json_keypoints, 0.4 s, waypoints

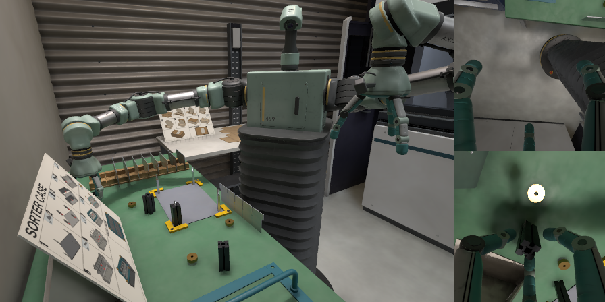R 501 -561 59, 0 0 -100, -83 56 0, 46, tips 0 -31 147, 27 16 147, -27 16 147. L 362 270 320, 0 0 -100, 0 -100 0, 142, tips 0 82 147, 71 -41 147, -71 -41 147. Base. Camera 981 210 472, -85 -42 -32, -44 90 -3
{"right": {"points": [501.4, -560.9, 178.7, 528.8, -579.3, 58.7, 473.6, -542.3, 58.8], "thumb": [0.0, -30.9, 146.6], "index": [27.2, 15.8, 146.9], "middle": [-27.0, 15.8, 146.5]}, "left": {"points": [362.3, 269.8, 440.1, 362.2, 188.7, 320.1, 362.0, 350.8, 320.1], "thumb": [0.0, 82.0, 146.6], "index": [71.1, -41.1, 146.5], "middle": [-71.1, -41.0, 146.5]}, "base": [0.0, 0.0, 0.000]}

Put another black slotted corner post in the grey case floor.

{"right": {"points": [501.8, -560.8, 176.1, 525.1, -576.5, 56.1, 478.5, -545.1, 56.1], "thumb": [0.0, -22.9, 146.6], "index": [19.7, 11.3, 146.9], "middle": [-20.5, 11.9, 146.5]}}
